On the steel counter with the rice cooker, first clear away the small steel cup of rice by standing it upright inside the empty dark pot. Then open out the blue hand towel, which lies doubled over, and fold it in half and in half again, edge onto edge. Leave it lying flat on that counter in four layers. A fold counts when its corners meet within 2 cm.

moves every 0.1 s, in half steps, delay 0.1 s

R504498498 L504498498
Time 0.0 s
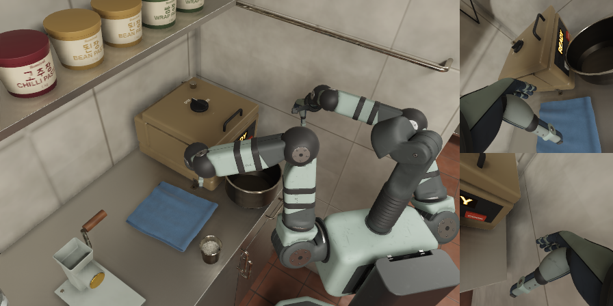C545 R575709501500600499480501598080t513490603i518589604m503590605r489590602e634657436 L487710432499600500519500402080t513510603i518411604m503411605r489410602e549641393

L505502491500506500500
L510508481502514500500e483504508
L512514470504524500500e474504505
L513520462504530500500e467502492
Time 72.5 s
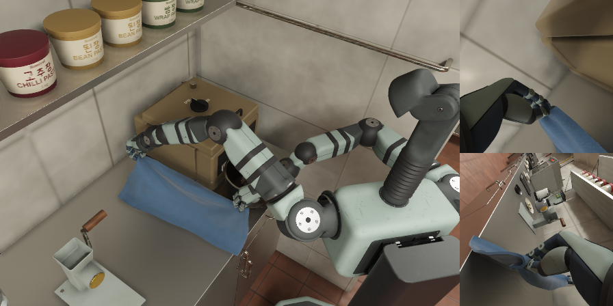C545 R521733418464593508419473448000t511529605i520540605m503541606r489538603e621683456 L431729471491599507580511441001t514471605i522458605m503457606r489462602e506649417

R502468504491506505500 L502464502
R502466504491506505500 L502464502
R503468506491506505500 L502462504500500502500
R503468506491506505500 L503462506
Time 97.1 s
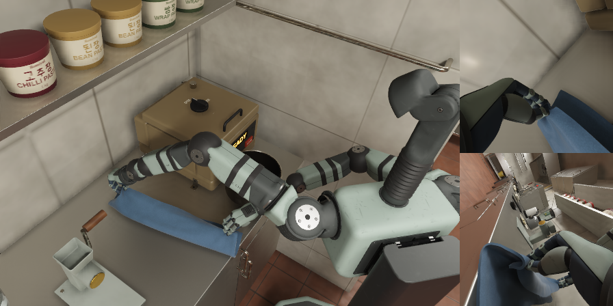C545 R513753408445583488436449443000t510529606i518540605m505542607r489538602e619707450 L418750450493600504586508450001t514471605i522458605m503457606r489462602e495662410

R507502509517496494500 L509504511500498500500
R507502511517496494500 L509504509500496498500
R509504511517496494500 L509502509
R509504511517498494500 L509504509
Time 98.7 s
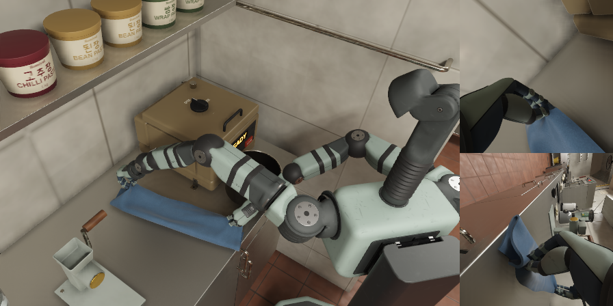C545 R518759421459586530436496424000t510529606i518540605m505541607r489538602e612689450 L422757461496600502589504455001t514471605i522459605m503457606r489462602e497670417

hold
hold
hold
hold
R502488486499498506500 L501488488500498500500
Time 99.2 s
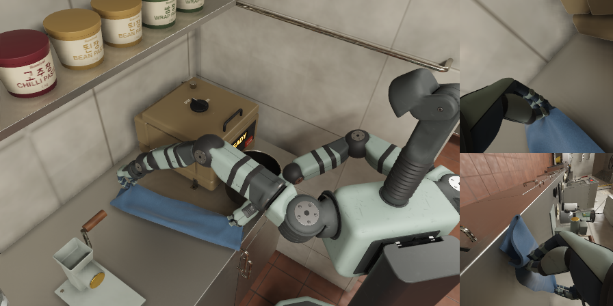C545 R518759421459586530436496424000t510529606i518540605m505541607r489538603e612689450 L422757461496600502589504455001t514471605i522459605m503457606r489462602e497670417

R501480476495494511500 L497480476500496500500
R500480470496494513500 L494478470
R498486468496494513500 L494480468
R496490468496492513500 L492484467
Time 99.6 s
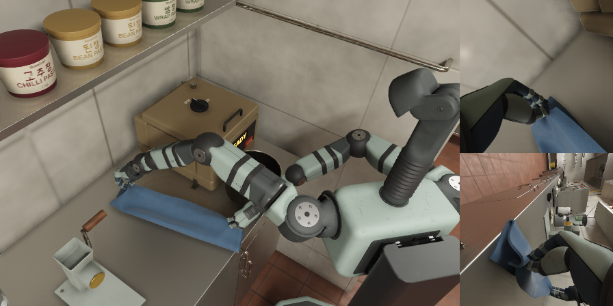C545 R517755415451583526439488421000t510529606i518540605m505541607r489538602e613690451 L420753455496600502590504456001t514471605i522459605m503457606r489462602e496666415

R494494468496492515500 L492490469
R497500478499496512500 L493498479
R501506490505498507500 L499504492
R504512503510500501500 L505512509
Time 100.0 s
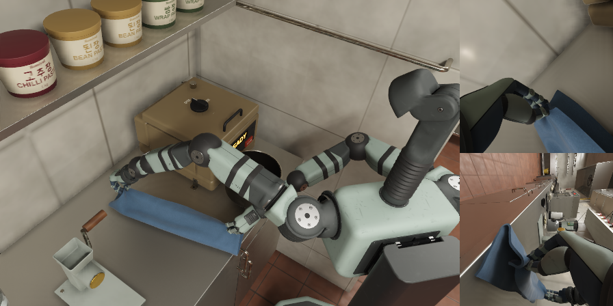C545 R515755411444579523443483419000t510529606i518540605m505542607r489538602e614693450 L418753451496600502590504456001t514471605i522459605m503457606r489462602e495665412

R507516511512502497500e493504495 L509518521
R508516517513504494500e493502495 L509520525
R508514517513504494500 L511518523
R507508509510504497500 L510508513
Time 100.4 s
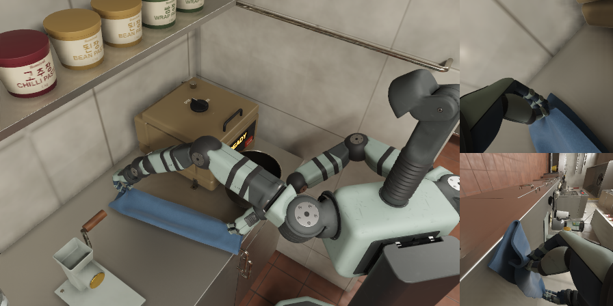C545 R517759414447578532441493419000t511529606i518540605m505541607r489538602e613692450 L420758456497600502590504456001t514471605i522459605m503457606r489462602e496670415

hold
R504498498502500500500 L504496498500500500500
hold
hold
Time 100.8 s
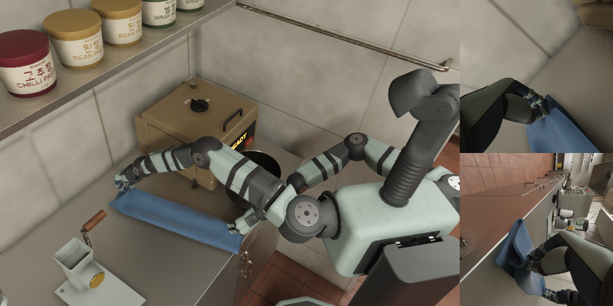C545 R517759415447578534441495420000t511529606i518540605m505541607r489538603e612692449 L420758457497600502590504456001t514471605i522459605m503457606r489462602e496671415

hold
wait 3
R501492490494498503500 L501486488
R498486482487494506500 L499476476
R496482480485494508500 L496472470
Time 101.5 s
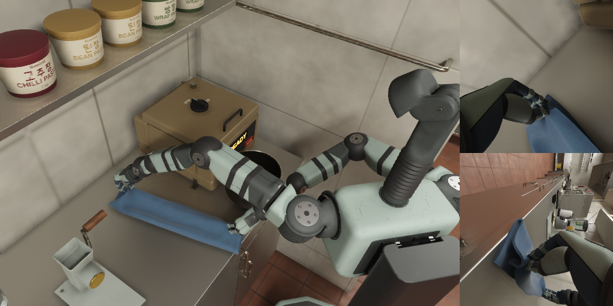C545 R517759414447578533441493419000t511529606i518540605m505541607r489538603e612692450 L420757456497600502590504456001t514471605i522459605m503457606r489462602e496670415

R496484480485494508500 L496474470
R495486478483494508500 L494478468
R495488476481494508500 L494480468
R493490477481496508500 L494484468
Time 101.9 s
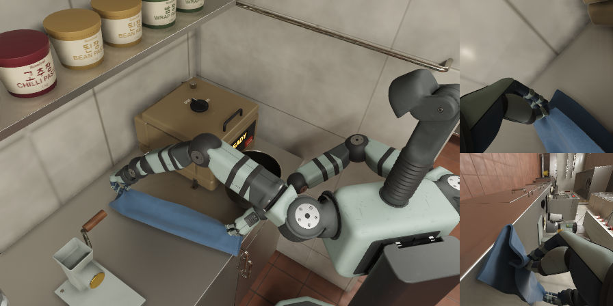C545 R515756409441578521446481418000t510529606i518540605m505542607r489538603e614695450 L418752450497600502590504456001t514471605i522459605m503457606r489462602e495665412

R493490477481496506500 L492484469
R495492476481496506500 L490486467
R495492476481496508500 L492488467
R493494477481496508500 L492488469
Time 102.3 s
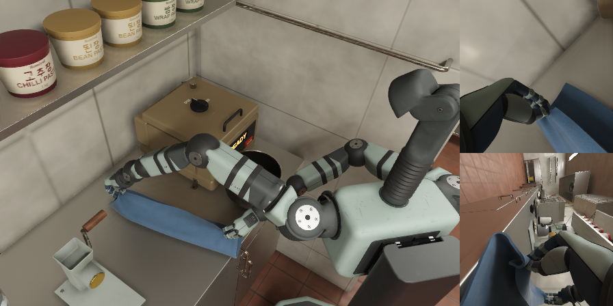C545 R513754404437577507450466421000t510529606i518540605m505542607r489538602e615700450 L416750444497600502590504456001t514471605i522459605m503457606r489462602e494662408

R496496480485498508500e501532490 L493490477
R501506494498500502500e501518494 L501502496
R507512507512502499500 L510512515
R510512515518502498500 L513512527
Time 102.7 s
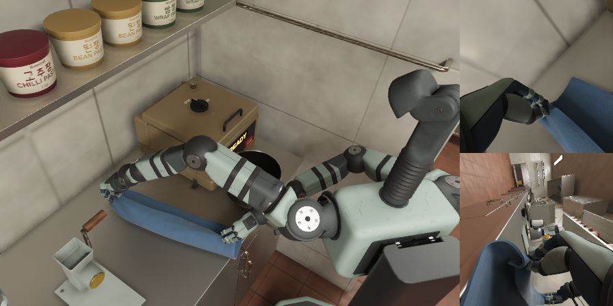C545 R512754401433575501452458423000t510529606i518540605m505542607r489538602e615704448 L414749440497600502590504456001t514471605i522459605m503457606r489462602e493662406

R510510517520502496500 L513510527
R510508517522502495500 L513508525
R510504515522502495500 L513508525
R510506513522502497500 L511512523
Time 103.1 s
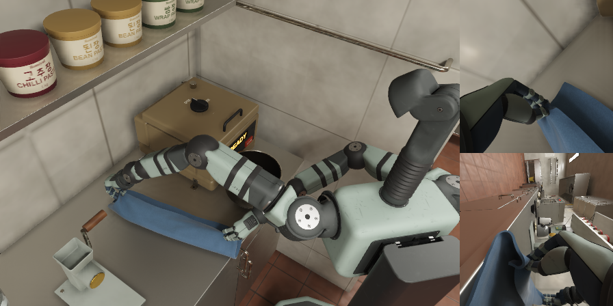C545 R513756405435575511450469419000t510529606i518540605m505542607r489538602e615701449 L416752445497600502590504456001t514471605i522459605m503457606r489462602e494664409

R508510513520502500500 L509516523
R508512513520504500500 L509520521
R507514511520504500500 L509520521
R507508505514502500500 L507512511
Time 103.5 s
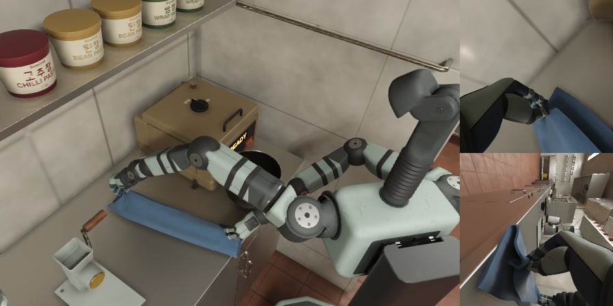C545 R514758408437574524448483416000t510529606i518540605m505542607r489538602e613697449 L418756451497600502590504456001t514471605i522459605m503457606r489462602e494668412

hold
hold
hold
hold
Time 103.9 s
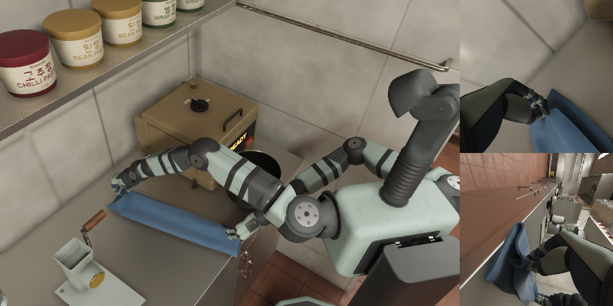C545 R515760409437572529447488416000t511529606i518540605m505541607r489538602e613696449 L419758452497600502590504456001t514471605i522459605m503457606r489462602e495670413

R502498500
hold
R502504498 L504502498
R504512498 L501508494
R503516496 L501514492
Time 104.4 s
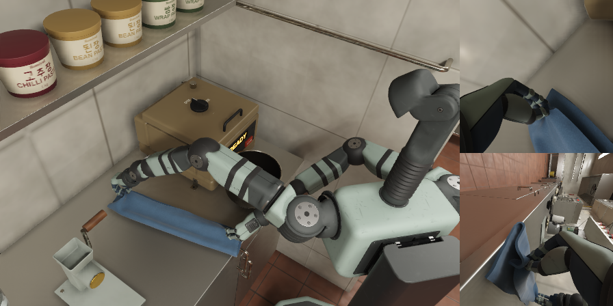C545 R515761409437572529447488416000t511529606i518540605m505541607r489538602e613697449 L419758452497600502590504456001t514471605i522459605m503457606r489462602e495670413

R501514496e499520494 L501516490
R501512492496498502500 L500514486
R501510488492496503500 L500512484
R500508486489496505500 L504512483
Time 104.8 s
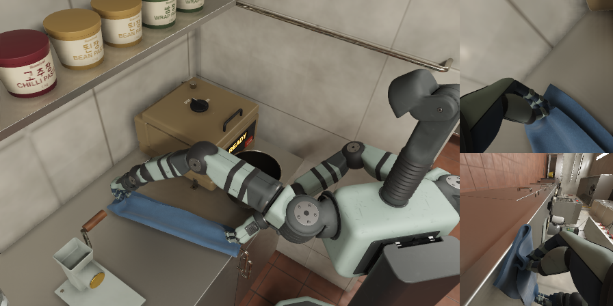C545 R515764408436572527448485416000t511529606i518540605m505542607r489538602e613700448 L418762450497600502590504456001t514471605i522459605m503457606r489462602e494673412

R500508486487496506500 L506512485
R501508492490496503500 L506508487
R501504496
hold
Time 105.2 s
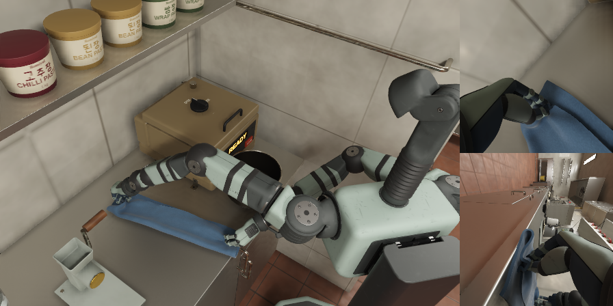C545 R514766406434572519451478416000t510529606i518540605m505542607r489538602e614704447 L418765448497600502590504456001t514471605i522459605m503457606r489462602e493674412

hold
hold
R504496503504502498500 L505496505
R505494507507506495500 L506494513
R507494509509508493500 L506494519
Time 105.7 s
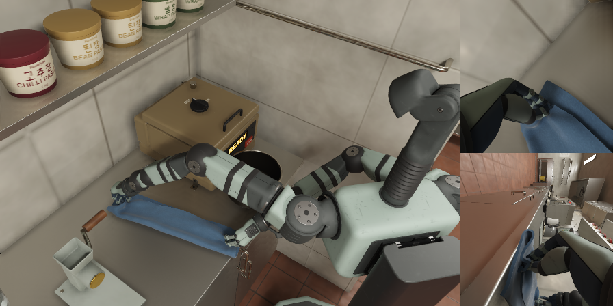C545 R514765406434572520451479416000t510529606i518540605m505542607r489538602e614704447 L418765448497600502590504456001t514471605i522459605m503457606r489462602e493674412

R507496511509508491500 L508496519
R507498511507506491500e494490499 L508496517
R505498511505506491500e496494499 L508498515
R505498507503504494500e498500498
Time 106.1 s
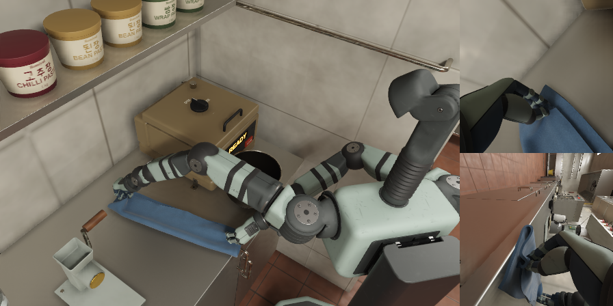C545 R515765409440575528445487417000t510529606i518540605m505541607r489538602e613700448 L419764453497600502590504456001t514471605i522459605m503457606r489462602e494675414

L504496503
hold
hold
L500496498
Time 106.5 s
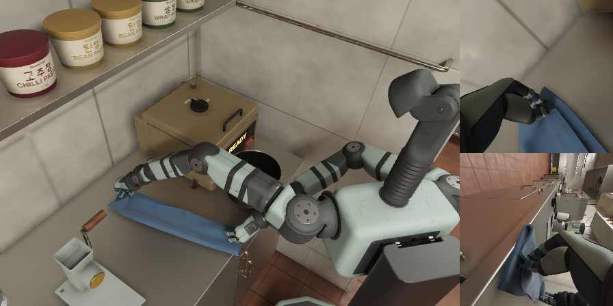C545 R516765410443576530443490418000t510529606i518540605m505541607r489538602e613700448 L420764454497600502590504456001t514471605i522459605m503457606r489462602e495675414

R502496498t504520494i499492497m499493496r500501500 L498494500t501482494i495508496m501505497r500498500
Rt503510497i500501500m499500498r500507500 L496494500t500492498i496500499m500499499r500493500
R502496498t502507498i500503500m499501498r500506500 L496496500t500494499i497498500r500493500
R502494500t502503499i500506500m499505498r500507500 L496496499t501499500i499495500m500496499r500491500
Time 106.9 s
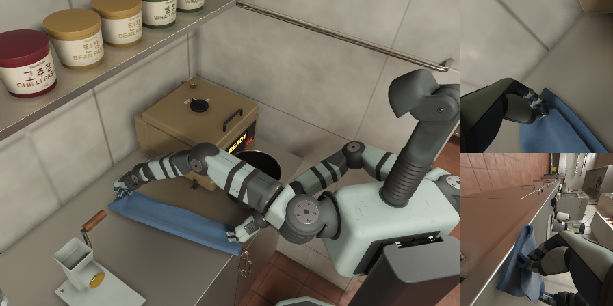C545 R516765410443576530443490418000t510529606i518541605m504542607r489540602e613700448 L419764454497600502590504456001t512470605i519456606m503456606r489460602e494676414

Rt503499499i500510500m499508498r500508500 L498494498t501503500i499492499m501492499r500492500
R504496498t503494499i499513499m499512498r501507499 L498494500t501508499i499488498m501488499r500490500
R504496498t503489498i499515498m500512499r501508499 Lt501512498i499486498m501487499r500489500
Rt501489499i500510499m500509500r500509500 L502496498t500510499i500491500m500492500r500491500
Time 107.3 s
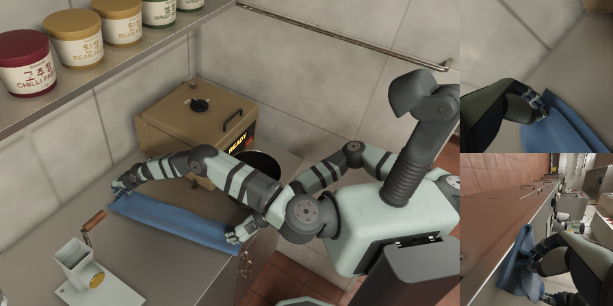C545 R516764410443576530443490418013t513527604i518553605m503553604r490550602e613699448 L417764455497600502590504456016t513475605i517446604m504446605r489448602e494677414

R502496500t499493500i500504501m500505501r500509501 Lt500505500i501497501r500494500
R502494498t499497501 L504494498
R502492498i500499501m500500501r500503500 L504490498
R504486498 L504484498t500499500
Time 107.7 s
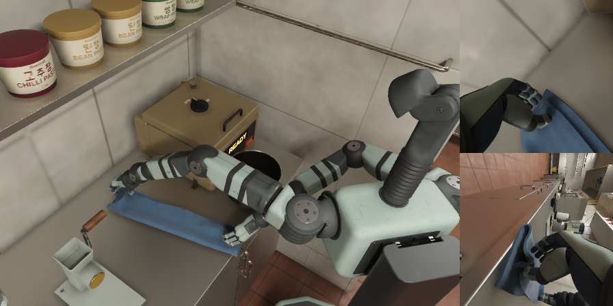C545 R516763410443576530443490418029t513519604i517560605m503560605r490559602e613699448 L417763455497600502590504456029t513482604i518440605m504440605r489440602e494676414

R504478500 L504476498
R502468500 L504466498
R502464500 L504462500
R502474498 L504474498
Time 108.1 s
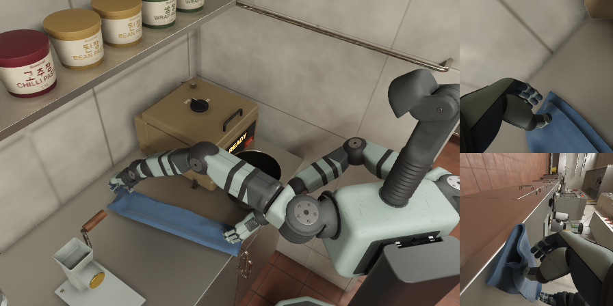C545 R516759410443576530443490418028t513519605i517560605m503559606r490560602e613696449 L417759455497600502590504456028t513481604i518441605m504440605r489440602e494673414

L504488498
hold
R502498500
R506494499 L504500500
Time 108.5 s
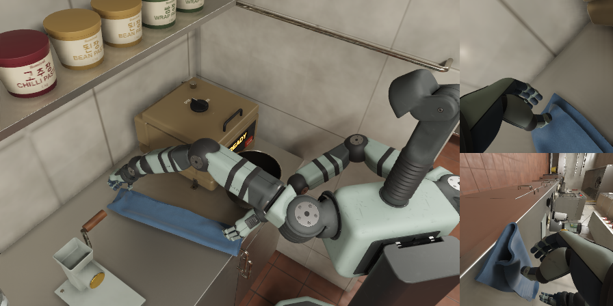C545 R516756410443576530443490418028t513519605i517560605m503559606r490560602e613694450 L417756455497600502590504456028t513481604i518441605m504440605r489440602e495670413

R519472506498502496500 L506508497
R534448512493506493500e523468523 L506518497
R549440522491508489500e538462534 L506526499
R560442531488510487500e549464536 L506528501
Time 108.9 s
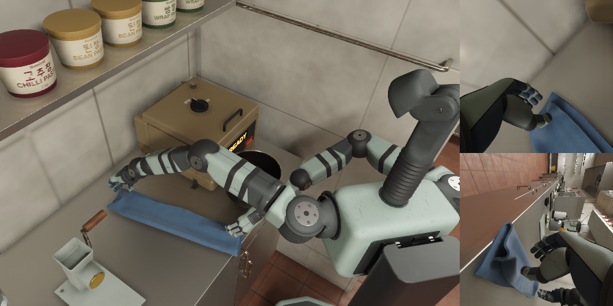C545 R519751411446579529441489420028t513519605i517560605m503559606r490560602e616690452 L417758455497600502590504456028t513481604i518441605m504440605r489440602e494672414

R572446541486512486500e559460539 L506522501
R579450549484514486500 L506516499
R579448555482516484500 L504510498
R574444559482516484500 L504504498t500499500i500501500m500501500r500502500
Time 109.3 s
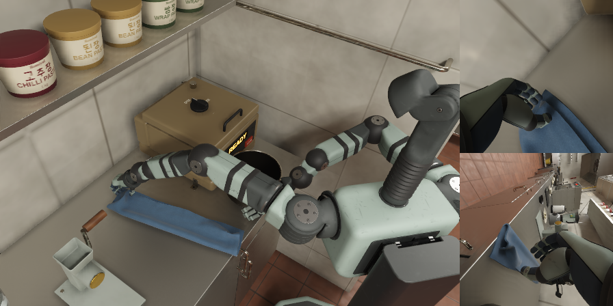C545 R534739420456586525434488426028t513519605i517560605m503559606r490560602e629681461 L418764455497600502590504456028t513481604i518441605m504440605r489440602e494677414

R566442564482518484500 Lt500496500i500504500m500504500r500505500
R561438569480518484500e570462513 Li500504500r500505500
R553436572480518484500e564468508 L502498498t500496500i500504500m500505500r500505500
R550436574480520484500 Lt500497500i500504500m500505500r500506500
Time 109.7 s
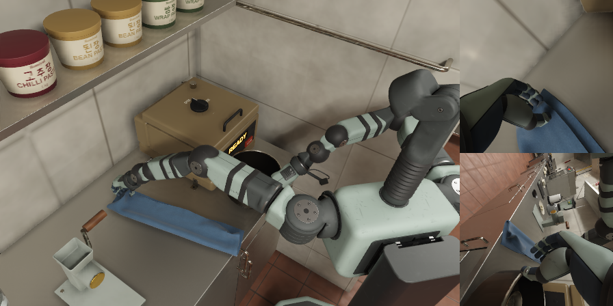C545 R549727433469594518423487437028t513519605i517560605m503559606r490560602e645672465 L418765455497600502590504456022t513478604i518444605m504443605r489444602e494678414

R550436574480520484500 Lt500497500i500504500r500505500
R550434574480520484500 Lt500497500i500505500m500505500r500506500
R549436570480520486500 Lt499497500i500505500m500505500r500506500
R547440567482518486500 Lt499496500i500505500m500505500r500506500
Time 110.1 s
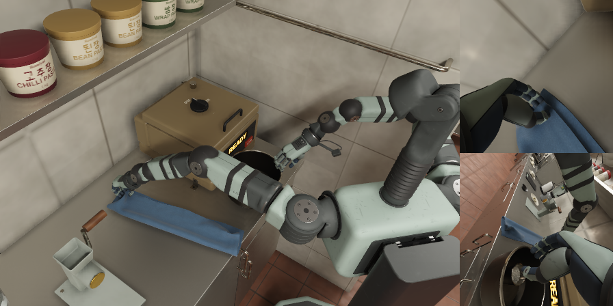C545 R560713449482598506413487452028t513519605i517560605m503559606r490560602e657664465 L418765456497600502590504456014t513475604i518448605m504448605r489450602e494678414

R539450556484514488500 Lt500496500i500505500m500505500r500506500
R527466539489510491500 Lt500496500i500505500m500505500r500506500
R515482520496506497500 Lt500495500i500506500m500505500r500506500
Lt500494500i499506499m500505500
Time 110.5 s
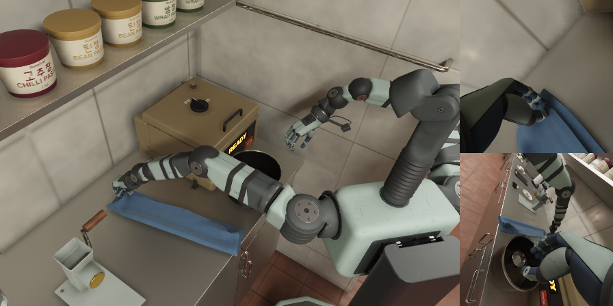C545 R568703461490599496408490463028t513519605i517560605m503559606r490560602e662658463 L418765456497600502590504456006t512472605i518453606m504454605r489457603e494678414

Lt500493499i499507498m500506499
R504500498500500500500 L504496498500500502500t500496499m500506499
L506494497503500508500t501491498m500502499
L506490499506500513500t501485496i499508498m500503498
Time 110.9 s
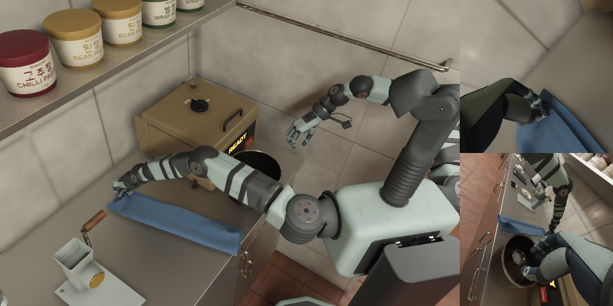C545 R569702462491599496407490464028t513519605i517560605m503559606r490560602e663657463 L418765455496600502590504456003t512472606i518456606m503458606r489461603e494678414

L508486503511500521500t502480493i499510496m500504497
R502498498 L511484505513500527500t502480493i499511496m500506497
L513486506511500527500i499511496e519492524
L513488508511500527500
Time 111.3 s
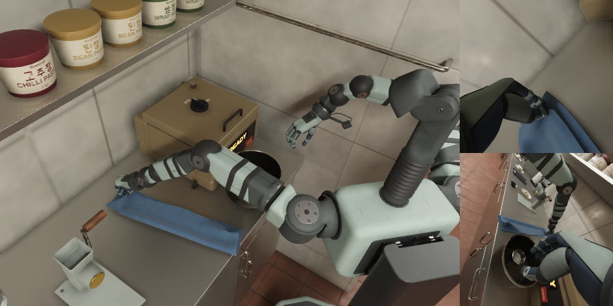C545 R569702462491599496407490464028t513519605i517560605m503559606r490560602e663657463 L419763456482598509588520457001t512471605i518457606m503457606r489461603e496674416

L513490508511500527500
L511494507513500527500
L509496505511500521500
L506498503506500515500
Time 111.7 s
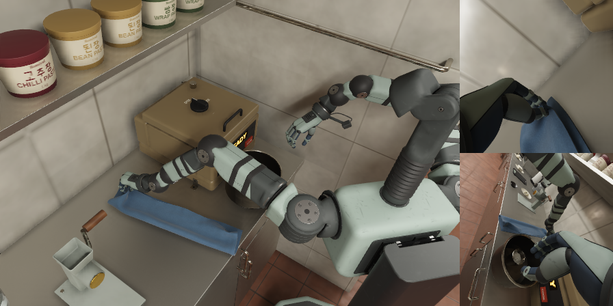C545 R569702462491599496407490464028t513519605i517560605m503559606r490560602e662657463 L420761459464592518582540460001t512471605i518457606m502457606r489461603e499674420

hold
L504498498502500504500
L502496498
hold
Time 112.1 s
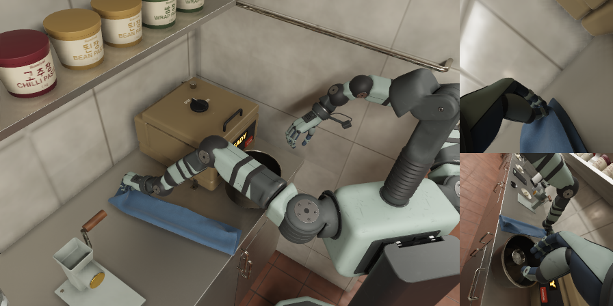C545 R569702462491599496407490464028t513519605i517560605m503559606r490560602e662657463 L420761459457588521579547461001t512471605i518457606m502457606r489461603e500675421

hold
hold
L504502500503500506500t503477491i498514494m501507496
L504506501505500509500t505465482i497521490m502511494
L506510501505500511500t507457473i496526485m502514491
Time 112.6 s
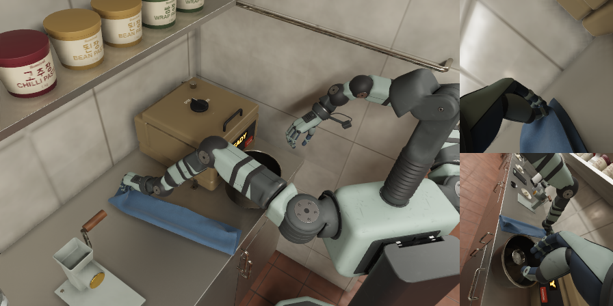C545 R569702462491599496407490464028t513519605i517560605m503559606r490560602e662657463 L420761459456587521579549462001t512470605i519457606m502457606r489461603e500676421

L506510501503500510500
L504506500500500504500t505466482i497518491m503509494r500498500
L504498500500500498500t503482494i498508496m501504497r500496500
L504494498497500494500t501499499i499495500m499496499r500494499
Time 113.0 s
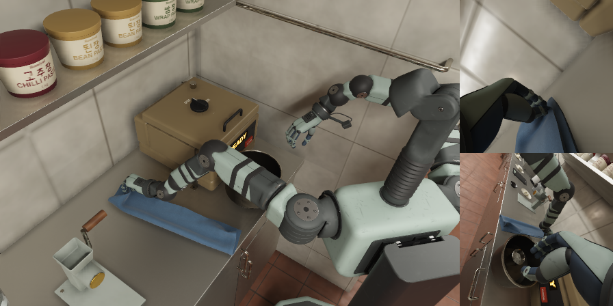C545 R569702462491599496407490464028t513519605i517560605m503559606r490560602e662657463 L421764460451584523576554463000t512468605i518457606m504457606r489461603e500680422

L504494498497500492500t501498500i500499499m498499499r500495500
L504494500497500490500t502501500i500497499m499497499r500493500
L504492498494500487500t502500500i500500499m499499499r500496500
L502492498492500485500t502503499i500496499m499496499r500495500
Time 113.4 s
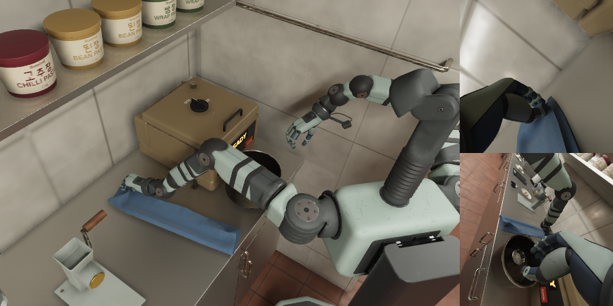C545 R569702462491599496407490464028t513519605i517560605m503559606r490560602e662657463 L421763460456587522578549462004t512469605i518452606m504453606r489454602e500678422

L502494500492500485500t502507499i500493499m499493500r500493500
L502494498492500485500t501512498i500488498m500491500r500491500
L502494498492500483500t500512500i500489500m501490500r500490500
L504490500494500483500i500492501m501492500r500491500
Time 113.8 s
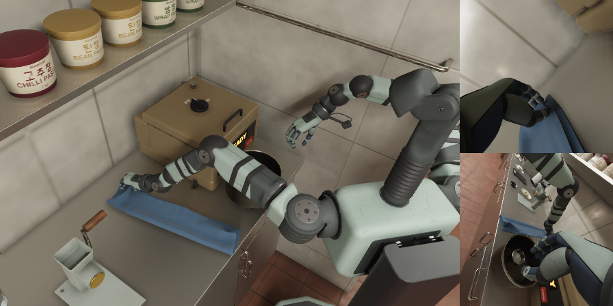C545 R569702462491599496407490464028t513519605i517560605m503559606r490560602e662657463 L421762460466593516583538460017t514475604i518446604m502446605r489447602e500674421

L504486498494500483500t499504501
L506480497492500481500
L506474497490500481500
L505472495492500481500
